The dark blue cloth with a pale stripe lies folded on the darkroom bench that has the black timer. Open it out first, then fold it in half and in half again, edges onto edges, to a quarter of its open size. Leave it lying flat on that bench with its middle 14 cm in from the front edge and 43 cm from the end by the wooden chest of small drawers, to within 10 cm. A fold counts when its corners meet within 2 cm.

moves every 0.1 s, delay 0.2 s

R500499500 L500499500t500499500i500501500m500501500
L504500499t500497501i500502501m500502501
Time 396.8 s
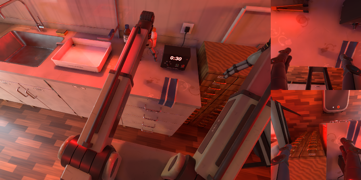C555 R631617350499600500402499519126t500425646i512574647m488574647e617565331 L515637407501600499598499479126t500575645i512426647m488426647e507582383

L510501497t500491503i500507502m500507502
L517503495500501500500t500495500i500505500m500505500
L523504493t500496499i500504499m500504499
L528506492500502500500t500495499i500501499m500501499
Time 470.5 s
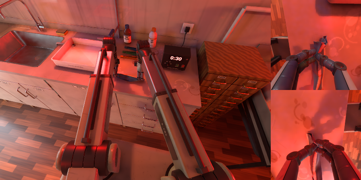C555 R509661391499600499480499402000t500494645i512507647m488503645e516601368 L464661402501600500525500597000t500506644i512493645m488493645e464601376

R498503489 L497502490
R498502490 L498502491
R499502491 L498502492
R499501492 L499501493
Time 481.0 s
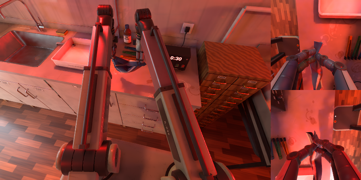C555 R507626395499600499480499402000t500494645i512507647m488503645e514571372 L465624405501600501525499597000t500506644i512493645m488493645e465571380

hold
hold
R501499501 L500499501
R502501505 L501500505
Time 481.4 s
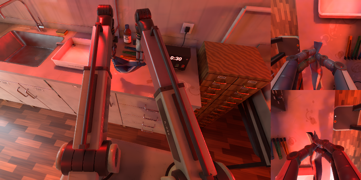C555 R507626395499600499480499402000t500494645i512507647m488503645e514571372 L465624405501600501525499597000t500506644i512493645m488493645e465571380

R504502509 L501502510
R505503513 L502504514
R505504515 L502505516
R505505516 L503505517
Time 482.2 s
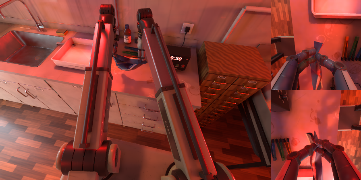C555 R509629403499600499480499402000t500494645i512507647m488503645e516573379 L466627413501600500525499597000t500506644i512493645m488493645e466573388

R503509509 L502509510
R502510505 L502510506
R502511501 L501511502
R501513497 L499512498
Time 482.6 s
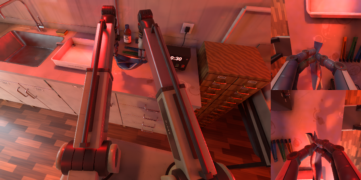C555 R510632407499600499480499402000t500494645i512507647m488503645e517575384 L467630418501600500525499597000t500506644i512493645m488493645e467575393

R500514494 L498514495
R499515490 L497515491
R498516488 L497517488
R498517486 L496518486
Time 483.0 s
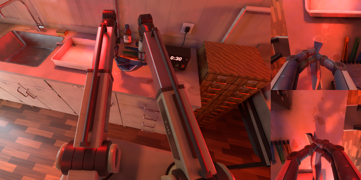C555 R511637406499600499480499402000t500494645i512507647m488503645e517579383 L466635417501600501525499597000t500506644i512493645m488493645e467579392

R497518484 L496519485
R497519483 L496518483
R497519482 L496518482
R498518482 L496518482
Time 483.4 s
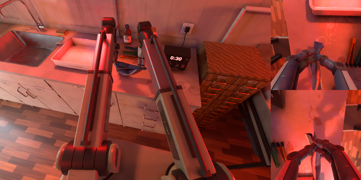C555 R510643401499600499480499402000t500494645i512507647m488503645e516585379 L465642413501600501525499597000t500506644i512493645m488493645e465585388

R497518482 L496518483
R497518483 L497517484
R497517484 L497516484
R497516485 L497515485
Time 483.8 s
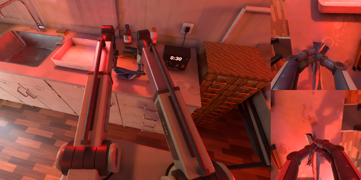C555 R508650395499600499480499402000t500494645i512507647m488503645e516591372 L464649406501600501525499597000t500506644i512493645m488493645e464591381

R497515486 L498514486
R498514486 L498514486
R498513487 L498513487
R498513488 L497512487
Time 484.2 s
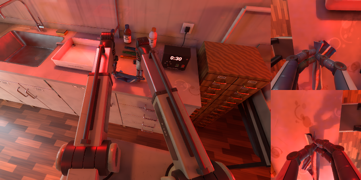C555 R507656390499600499480499402000t500494645i512507647m488503645e515597367 L463654401501600501525499597000t500506644i512493645m488493645e463596376

R498513488 L497511488
R498512489 L498511489
R498511489 L498511489
R498510490 L499509490
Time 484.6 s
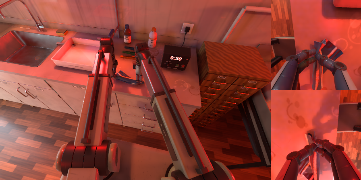C555 R507661385499600499480499402000t500494645i512507647m488503645e514601363 L461659397501600501525499597000t500506644i512493645m488493645e462600371

R499510491 L498508491
R499509491 L499507492
R499507492 L499506492
R499504494 L500504495
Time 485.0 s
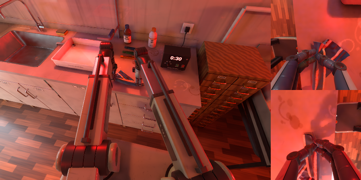C555 R506665382499600499480499402000t500494645i512507647m488503645e514604359 L461663394501600501525499597000t500506644i512493645m488493645e462603368

hold
hold
hold
hold
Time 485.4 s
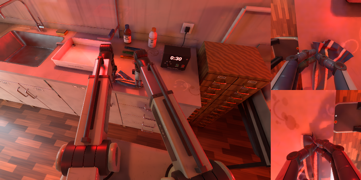C555 R505667380499600499480499402000t500494645i512507647m488503645e514606357 L461664392501600501525499597000t500506644i512493645m488493645e462605366

Rt500502498i500496498m500501500 L500499499
Rt500496500i500502499m500506501
Rt500492500i500506499m500510501
Rt500491501i500507500
Rm500506501
Rt500498500
Ri500501500
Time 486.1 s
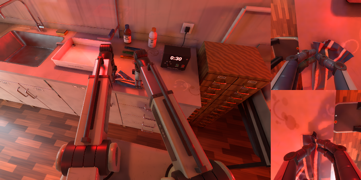C555 R505667380499600499480499402006t500488645i512511646m488511646e514606357 L460664392501600501525499597000t500506644i512493645m488493645e461605366

Rt500495500i500505500m500506500
Ri500505500
hold
hold
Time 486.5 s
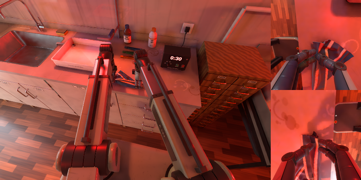C555 R505667380499600499480499402015t500483645i512515647m488515647e514606357 L460664392501600501525499597000t500506644i512493645m488493645e461605366

Rt500497500i500504500m500503500
Ri500503500m500503500
hold
hold
hold
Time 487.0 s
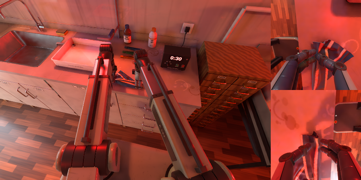C555 R505667380499600499480499402024t500479646i512520647m488520646e514606357 L460664392501600501525499597000t500506644i512493645m488493645e461605366

hold
R497499500
R494499501
R491499501
R490499502
R489500502
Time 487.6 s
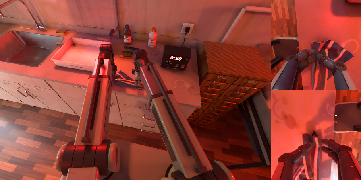C555 R504667380499600499480499402026t500478646i512521647m488521647e513606357 L460664392501600501525499597000t500506644i512493645m488493645e461605366

R488500502
R489500502
R490500502m500499500
R491502502
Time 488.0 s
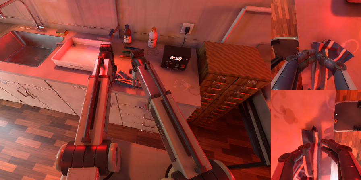C555 R501667381499600499480499402026t500478646i512521647m488521647e509606358 L460664392501600501525499597000t500506644i512493645m488493645e461605366

R492504501t500501500i500499500
R493505501m500499500
R495505501
R497503501
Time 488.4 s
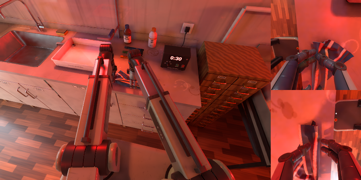C555 R497668382499600499480499402025t500478646i512521647m488520646e506607359 L460664392501600501525499597000t500506644i512493645m488493645e461605366

hold
R500500500
Rt500502500i500498500m500499500
Rt500506498i500496499m500496499
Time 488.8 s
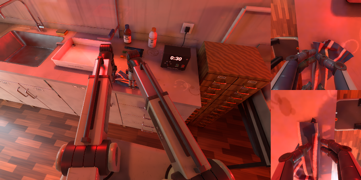C555 R496669382499600499480499402024t500479646i512520647m488520646e505608359 L460664392501600501525499597000t500506644i512493645m488493645e462605366

Rt500502500i500499500m500499500
Rt500504499i500497499m500497499
Rt500505499i500496499m500496499
hold
Ri500496499m500496499
Rt500503499
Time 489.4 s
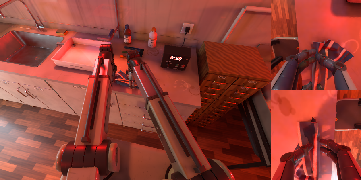C555 R496669382499600499480499402015t500484645i512516646m488517646e505608359 L460664392501600501525499597000t500506644i512493645m488493645e462605366

Ri500497500m500497500
hold
Rt500502500
Ri500498500m500498500
Rt500502500
Rt500502500i500498500m500498500
Ri500498500m500498500
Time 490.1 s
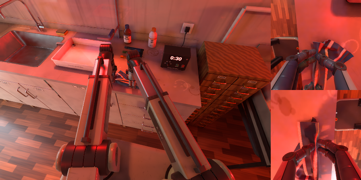C555 R496669382499600499480499402004t500490643i512511645m488511645e505608359 L460664392501600501525499597000t500506644i512493645m488493645e462605366

Rt500502500
Ri500498500m500498500
Rt500502500
Ri500498500m500498500
Rt500502500
Ri500498499m500498499
Rt500502499i500497499
Rm500498499
Rt500502499m500498500
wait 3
R501496501t500503499i500497499m500498499 L501496501t500497499i500503499m500503499
R502492502t500504499m500497499 L501494502
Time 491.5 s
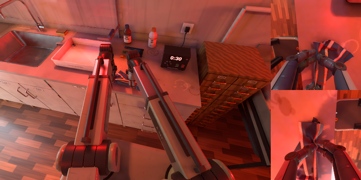C555 R496669382499600499480499402000t500493644i512507645m488507645e505608359 L460664392501600501525499597000t500506644i512493645m488493645e462605366

R502489504 L502490504
R502487504 L502489504
R502486505i500496499 L502487505
R502484505t500504498 L502486505
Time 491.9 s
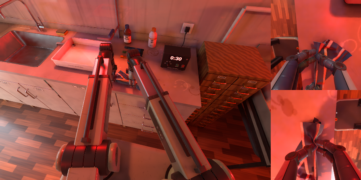C555 R496667383499600499480499402000t500494644i512507645m488507645e506606360 L461663392501600501525499597000t500506644i512493645m488493645e462603367

R502484506 L502485505
R501484506m500496499 L502486505
R501485505 L502487505
R501485504 L502488505
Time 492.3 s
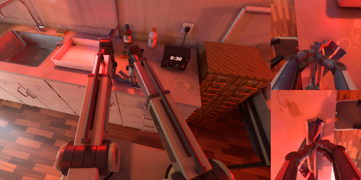C555 R496662385499600499480499402000t500494644i512507646m488507645e506602362 L461658394501600501525499597000t500506644i512493645m488493645e462600368

R501487504 L502489505
R501490504t500505498 L502491504
L502494503
R501497501 L501496501
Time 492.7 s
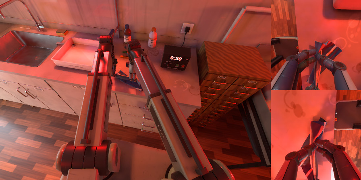C555 R497657386499600499480499402000t500494644i512507646m488506646e506598364 L462654396501600501525499597000t500506644i512493645m488493645e463596370

Ri500496498
hold
hold
hold
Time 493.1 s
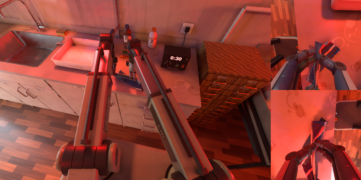C555 R497656387499600499480499402000t500494644i512507646m488506646e506597364 L462653397501600501525499597000t500506644i512493645m488493645e463595371

hold
R501498500
R501496502 L501497502
R502494505 L502494504
R503492507 L504491507
R504490508 L504490508
R504488509 L504489509
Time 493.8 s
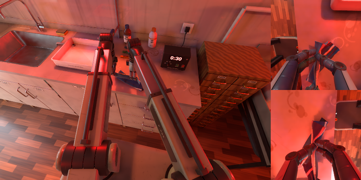C555 R497655388499600499480499402000t500494644i512507646m488506646e506596365 L462652397501600501525499597000t500506644i512493645m488493645e463595372

R504486510 L504488510
R505485511 L505486510
R507484511 L507484510
R507483511 L507483511
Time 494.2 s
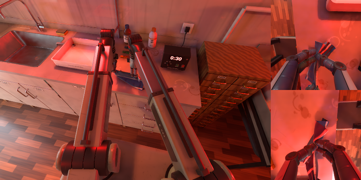C555 R498652391499600499480499402000t500494644i512507646m488506646e507593368 L463648401501600501525499597000t500506644i512493645m488493645e464592375

R507483510 L508483512
R507482511 L508482512
R508482511 L508482511
R508481512 L508481511
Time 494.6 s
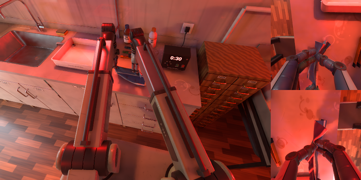C555 R500646395499600499480499402000t500494644i512507646m488506646e509588372 L466643405501600501525499597000t500506644i512493645m488493645e466587379

R508481511 L507482511
R509481511501500500500 L507481510
R509481510 L508481510501501500500
R509481509502501499500 L508482509502501500500
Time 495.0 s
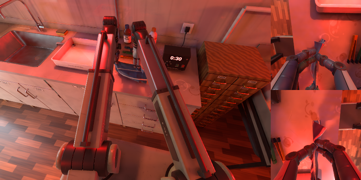C555 R503640399499600499480499402000t500494644i512507646m488506646e511583376 L468637409501600501525499597000t500506644i512493645m488493645e468582384

R508481508502501499500 L509483508502501499500
R508482507503500499500 L508483507502501499500
R509482507 L509482507503501499500
R508484507502500500500 L508483506
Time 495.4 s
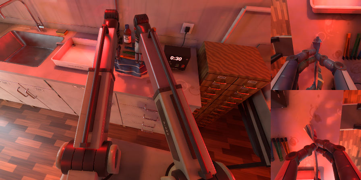C555 R506633403500600501480501402000t500494644i512507646m488506646e513577379 L471630412501600502526498597000t500506644i512493645m488493645e470576386

R508484506502500500500 L508484505502501500500
R507485505502500500500 L507486504502501500500
R507486505502500499500 L507487504502501500500
R506488504502500499500 L507489503
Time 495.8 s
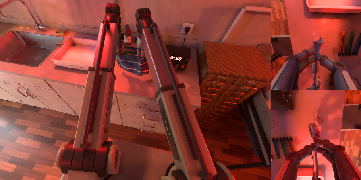C555 R509628405500600504480504402000t500494644i512507646m488506646e515572380 L474625415502600505527495596000t500506644i512493645m488493645e472571387

R505490503 L506491503501501500500
R503493501501500500500 L504494501
L502496500
hold
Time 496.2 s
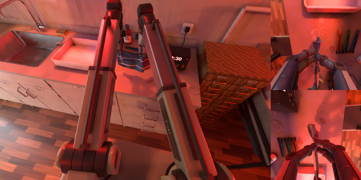C555 R511623407501600506480506402000t500494644i512507646m488506646e516569380 L476621416502600507528493596000t500506644i512493645m488493645e474568388

hold
L500499500
hold
hold
